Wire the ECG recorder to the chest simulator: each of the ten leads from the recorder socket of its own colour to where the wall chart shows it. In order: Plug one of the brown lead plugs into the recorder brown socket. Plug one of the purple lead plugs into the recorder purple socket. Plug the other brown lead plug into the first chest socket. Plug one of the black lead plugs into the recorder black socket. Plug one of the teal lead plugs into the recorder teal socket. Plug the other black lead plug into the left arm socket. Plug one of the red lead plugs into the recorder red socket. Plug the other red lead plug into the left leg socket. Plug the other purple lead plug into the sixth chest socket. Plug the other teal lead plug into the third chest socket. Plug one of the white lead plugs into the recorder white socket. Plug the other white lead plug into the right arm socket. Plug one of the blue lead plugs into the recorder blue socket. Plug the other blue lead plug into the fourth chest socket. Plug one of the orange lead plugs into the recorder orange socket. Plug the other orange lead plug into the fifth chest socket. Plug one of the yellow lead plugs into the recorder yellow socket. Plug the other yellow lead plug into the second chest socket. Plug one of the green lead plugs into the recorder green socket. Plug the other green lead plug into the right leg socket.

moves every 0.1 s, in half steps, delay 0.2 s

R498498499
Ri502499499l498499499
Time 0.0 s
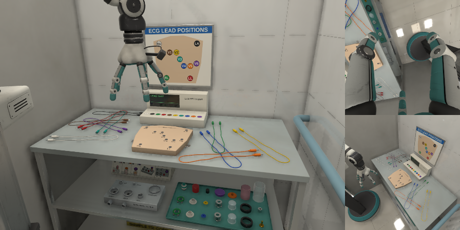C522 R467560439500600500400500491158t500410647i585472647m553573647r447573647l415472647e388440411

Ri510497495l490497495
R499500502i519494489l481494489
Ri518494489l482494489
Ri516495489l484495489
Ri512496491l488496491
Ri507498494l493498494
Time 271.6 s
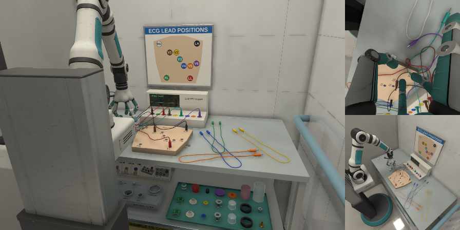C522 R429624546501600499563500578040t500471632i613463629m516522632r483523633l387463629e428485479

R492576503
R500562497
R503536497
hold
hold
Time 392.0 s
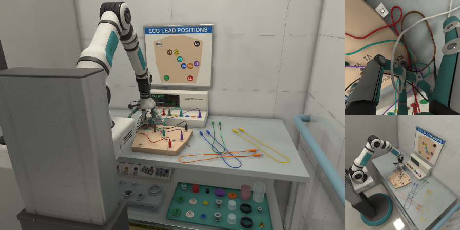C522 R458639564500600500525500597015t500489629i609465631m508511630r487518642l390464630e443501496

R503506497
R503506497
R501506498
R500506497r500499501
Rr502497501
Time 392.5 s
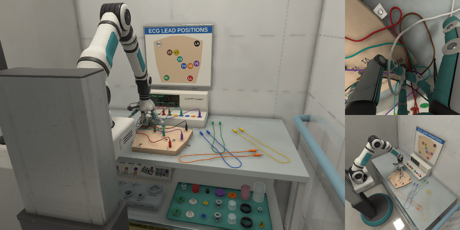C522 R457641564500600500525500597008t500493626i609465631m505505625r487518642l390464630e443503497

R501496498r503496500
Rr503496500
Rr503496500
hold
Rr501498501
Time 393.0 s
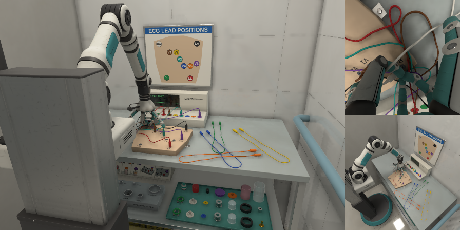C522 R457642564500600500525500597005t500493626i609465631m505505625r490514643l390464630e443503497

Rr500500502
R503492497
R505488497r499501502
R508484497r498502502
R510484498
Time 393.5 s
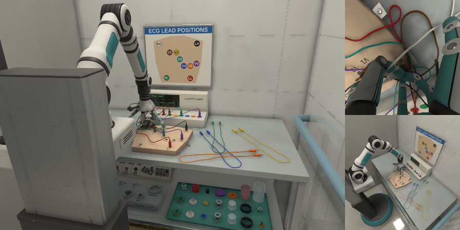C522 R458641564500600500525500597004t500493626i609465631m505505625r491513645l390464630e443502497

R508484499r499501501
R507486498
R504490498
hold
hold
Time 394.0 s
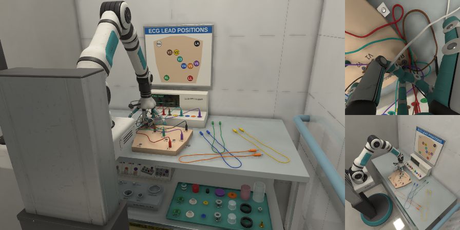C522 R459637564500600500525500597006t500493626i609465631m505505625r489515647l390464630e444500495

Rt500499502i503499498m500500501r501499498l498499499
Rt500492507i500500501m504508508r501499489l501500502
Rt500488506m506511507r499501486l501500502
Rt500486504i500500501m508512505r495506492l499500500
Ri502499499m506509502r496506495
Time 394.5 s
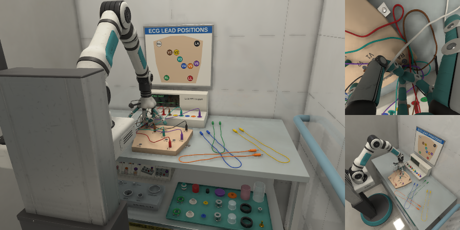C522 R459637564500600500525500597012t500486631i611464631m508510631r491513637l389464631e443500495

hold
hold
hold
hold
R503498497
R505498497500504500500
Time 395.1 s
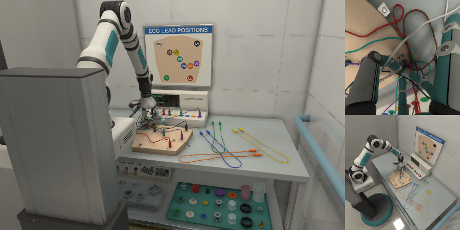C522 R459637564500600500525500597030t500477632i613463629m514519633r487519632l387463629e443500495

R507500495500508500500
R509500492500512500500
R511504491500514500500
R513506490500516500500
R512508492500514500500
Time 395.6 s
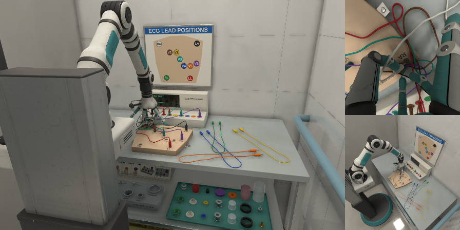C522 R461638563500600500532500595030t500477632i613463629m514519633r487519632l387463629e444501495

R511510494502512501500
R508510494502508501500
R504508495
hold
hold
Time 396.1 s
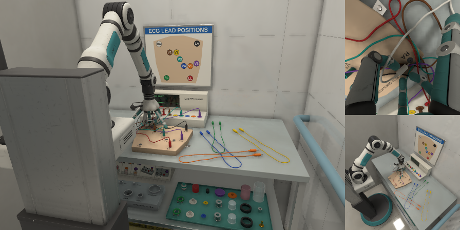C522 R463641562500600500541500591030t500477632i613463629m514519633r487519632l387463629e446502496

R501500498
R500500497500502500500
R501502496500504500500
R500502494500506500500
R500504494500506500500
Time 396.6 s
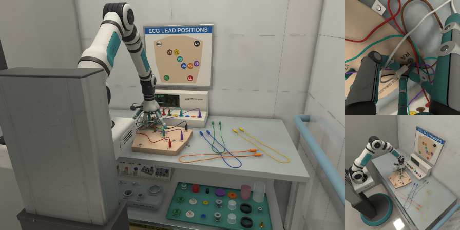C522 R463641562500600500542500591030t500477632i613463629m514519633r487519632l387463629e446502496

R498504496500506500500
hold
hold
hold
Rt500503500m498497500r502498500
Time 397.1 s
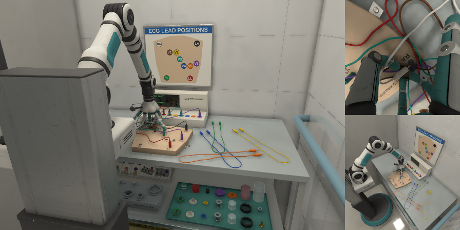C522 R463642561500600500546500589030t500477632i613463629m514519633r487519632l387463629e446502496

Rt500505500m497496500r503496500
Rm497496500
Rt500504500m497496500r503496500
Rt500504500m497496500r503496500
Rt500504500m497496500r503496500
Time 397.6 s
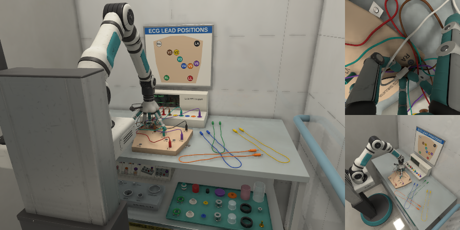C522 R463642561500600500546500589021t500482632i613463629m511515633r490515633l387463629e446502496

Rt500504500m497495499r503496500
Rt500504500m497495499r503496500
Rt500505501m497495500r503496500
Rt500501500m499500500r500499500
Rt500505496i499500501m497496497r503495496l501500501
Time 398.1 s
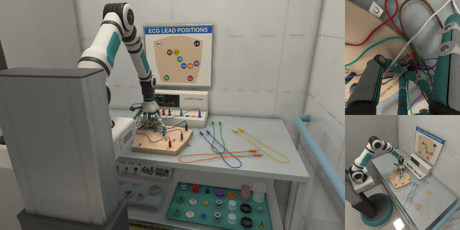C522 R463642561500600500546500589009t500487634i613463629m508510633r493510634l387463629e446502496

Rt500507495i497501503m496495496l503501503
Rt500507495i495502504r504494495l505502504
Rt500508495i495502505m496495496l506502505
Rt500508494i495502504m496495496r505493495l505502504
Rt500509493i494502505r505492494l506502505
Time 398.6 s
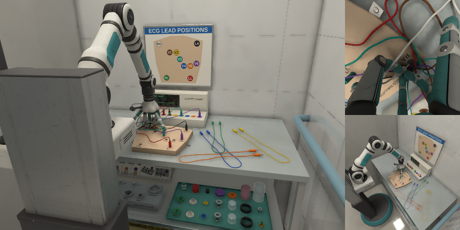C522 R463642561500600500546500589008t500487634i608465634m507508632r493510634l392465634e446502496

Ri494502505m496495496l506502505
Ri494502504r506492493l506502504
Rm496496497l506502504
hold
R501496498i495501503l505502503
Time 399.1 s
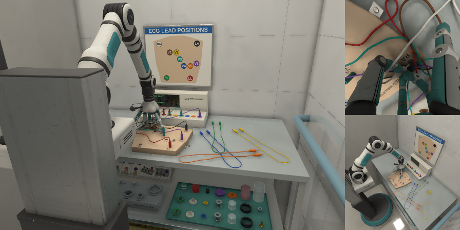C522 R463642561500600500546500589006t500487634i600468640m506506630r493510634l401468640e446502496

R501492498i493502504l505501503
R503490497
R501490496l503501502
R500488497i497501501
R498488499
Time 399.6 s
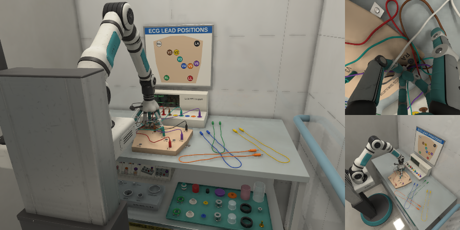C522 R463641561500600500546500589005t500487634i593470644m505505629r493510634l406469643e446501496

R500492497i497501501
hold
R501496498
hold
R501498498
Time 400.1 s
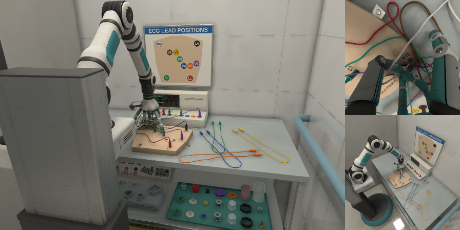C522 R463639561500600500546500589005t500487634i590471645m504505629r493510634l407470644e446501495

hold
Rt500509493i508498496m504506506l497499497
Ri510497495m503504502
Ri510497495m504506506l496499497
Ri507497495m504507506r504490492l492497495
Rl491497494
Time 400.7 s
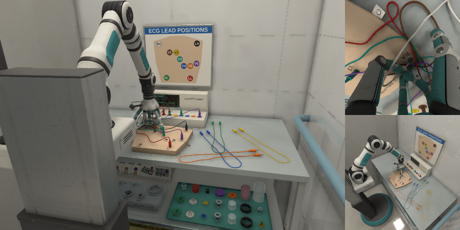C522 R463639561500600500546500589007t500489633i597469641m507507631r494512635l406469642e446501495

Ri504499497m502505504
Ri506498495m502503503r503489492l494498495
Ri506498495m501502503l494498495
hold
hold
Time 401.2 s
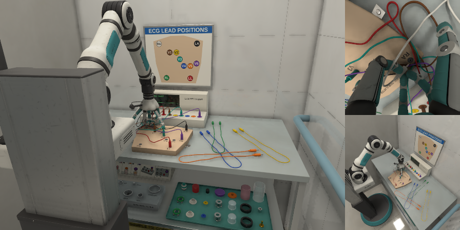C522 R463639561500600500546500589012t500489633i604466636m511514638r495512635l396466635e446501495

R498498499497500495500
R497496500493500486500
R493496502490500481500
R490496502488500477500
R490498502487500473500
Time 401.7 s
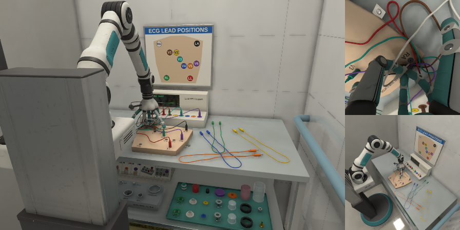C522 R463639561506600497546500589013t500489633i608465633m511515639r495512635l392465632e443501496

R489498504485500471500
R489498504484500470500
R492498503485500471500
R493498502488500474500
R494500500490500481500
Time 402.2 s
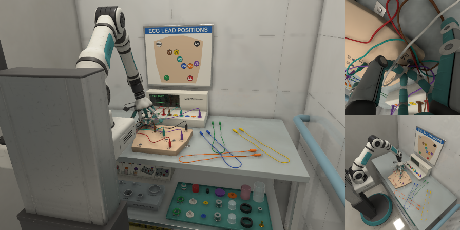C522 R460639562531594484546500589013t500489633i608465633m511515639r495512635l392465632e434507502

R498500499495500490500
R501498498498500496500
hold
hold
R501502496
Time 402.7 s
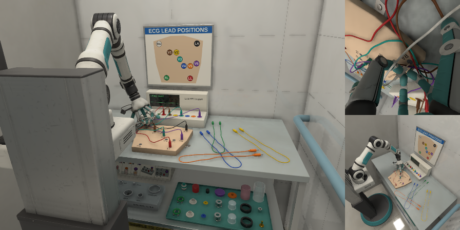C522 R460638563542588478546500589013t500489633i608465633m511515639r495512635l392465632e431510505

R501506496
R500506497
R500504497
R498504496
hold
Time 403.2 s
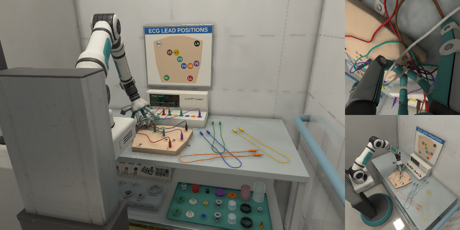C522 R460640562542588478546500589013t500489633i608465633m511515639r495512635l392465632e431511505

R500504497
hold
hold
R498502499
R497502500
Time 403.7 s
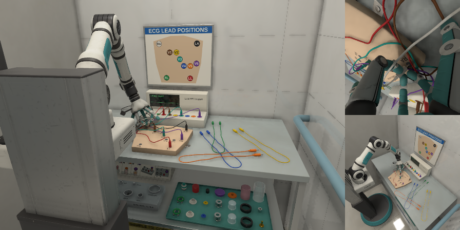C522 R459640562541588478546500589013t500489633i607465633m511515639r495512635l392465632e431511505

R493500502502498501500
R492500503
R492500503502500504500
R493500505503500508500
R495502503508500512500
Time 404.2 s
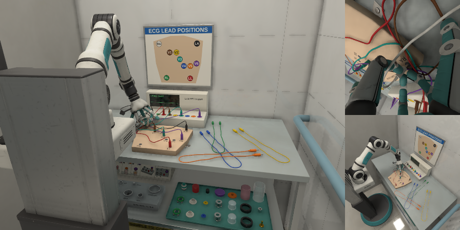C522 R458640563541589479545500589013t500489633i607465633m511515639r494512635l392465632e431511505

R497504500510500516500
R500502500512500523500
R501502498515500529500
R503502497516500530500
R503500497516500530500
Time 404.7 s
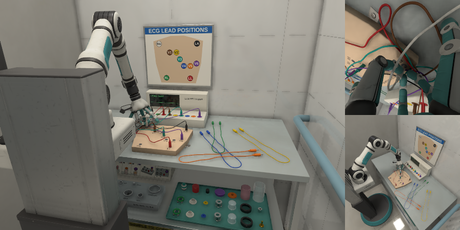C522 R456641564526595486545501589013t500489633i607465633m511515639r493512635l392465632e435507502

R503502497515500526500
R503502497513500522500
R503502497508500518500
R501502498505500512500
hold
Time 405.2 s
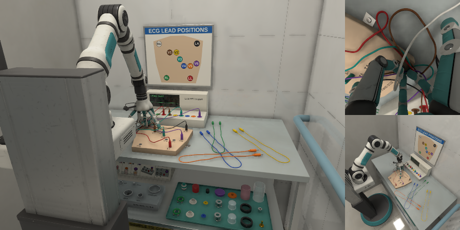C522 R456641564504600499546499589013t500489633i607465633m511515639r493512635l392465632e442503498

R500504497
hold
hold
R501502496t500496500i505499496m497496493r499498497l495499497
R503500497t500492500m499499493r497501496
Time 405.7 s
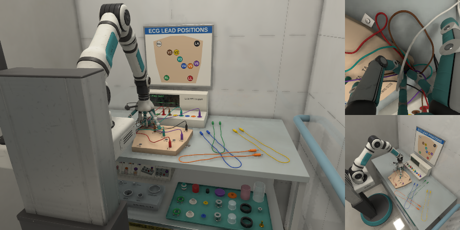C522 R456641564500600500546500589013t500489632i607465633m511515639r493513635l392465632e442503497

R505494497t500491500r496502496l497499498
R505484497t500493500r496503498
R504476495t500499500i500500501r498502501
R503476497i500500501
R501484498t500502500i501500500r501500501
